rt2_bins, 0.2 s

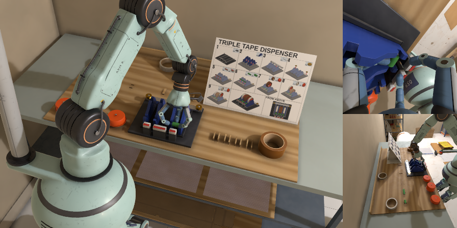R 294 -191 75, -42 -2 -91, -91 -5 42, 45, tips 0 -31 134, 26 15 133, -26 15 132. Base. Camera -612 -445 1035, 69 21 -69, 32 -95 3

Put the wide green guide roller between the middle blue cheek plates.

0 128 128 128 128 128 128 172 128 128 127 128 128 128 128 128 128 128 128 128
